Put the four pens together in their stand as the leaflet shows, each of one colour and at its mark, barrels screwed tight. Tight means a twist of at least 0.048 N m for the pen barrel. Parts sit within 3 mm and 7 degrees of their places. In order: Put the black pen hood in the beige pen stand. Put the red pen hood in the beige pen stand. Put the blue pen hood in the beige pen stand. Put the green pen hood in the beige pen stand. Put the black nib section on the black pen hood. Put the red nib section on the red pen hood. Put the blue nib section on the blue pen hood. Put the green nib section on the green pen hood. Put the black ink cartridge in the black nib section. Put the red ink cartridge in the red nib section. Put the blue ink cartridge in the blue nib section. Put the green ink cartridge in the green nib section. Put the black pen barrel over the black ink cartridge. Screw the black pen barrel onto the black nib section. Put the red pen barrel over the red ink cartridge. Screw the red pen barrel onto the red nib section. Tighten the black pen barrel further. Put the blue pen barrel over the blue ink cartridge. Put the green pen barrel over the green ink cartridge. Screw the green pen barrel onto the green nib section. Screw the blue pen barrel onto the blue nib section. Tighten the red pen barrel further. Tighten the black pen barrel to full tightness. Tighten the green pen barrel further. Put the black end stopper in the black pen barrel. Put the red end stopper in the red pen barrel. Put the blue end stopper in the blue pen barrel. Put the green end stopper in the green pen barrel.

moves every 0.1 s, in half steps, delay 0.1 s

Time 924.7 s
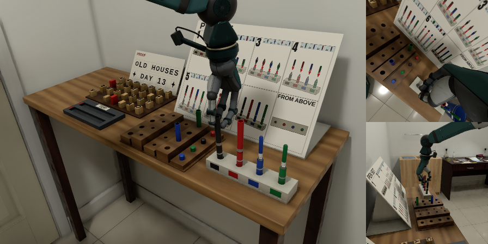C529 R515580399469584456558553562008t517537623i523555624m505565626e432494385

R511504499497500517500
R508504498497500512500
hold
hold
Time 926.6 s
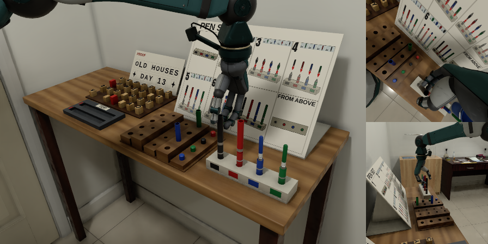C529 R517580399461580454552560561028t515525625i524568625m507568626e438506386

R500478500
R499474498
R499472498
R500482500
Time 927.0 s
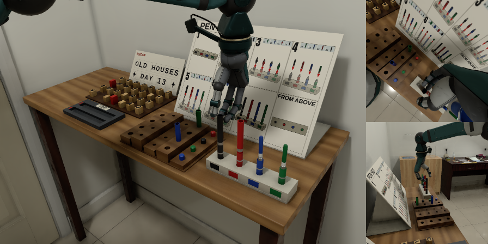C529 R516575399461580454552560561028t515525625i524568625m507569626e438505386

hold
R500500500
hold
hold
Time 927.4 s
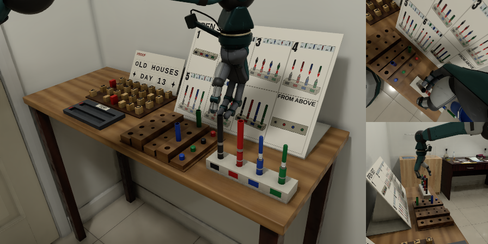C529 R517574399461580454552560561028t515525625i524568625m507569626e438505386

hold
R500494500503512492500
R497486499505522482500
R493480499507526477500
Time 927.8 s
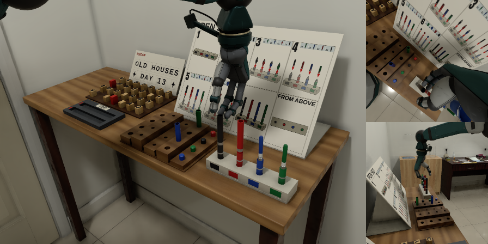C529 R517573399462582457558557558028t515525625i524568625m507569626e437503386

R493480499507528474500
R494482501508528476500
R492482502510526475500
R489484505511524477500
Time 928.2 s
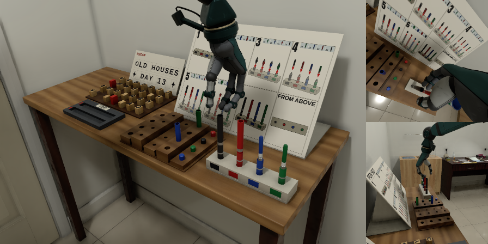C529 R516570399469590469577543548028t515525625i524568625m507569626e428489383

R489484505511524477500
R490488507514524478500
R490490507515524477500
R486492509515522477500
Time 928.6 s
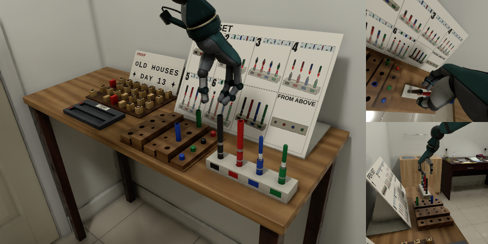C529 R514567401480596482590525536028t515525625i524568625m507569626e419478382

R487492511515522477500
R486496513518522478500
R486498513517520481500
R490498507512512488500
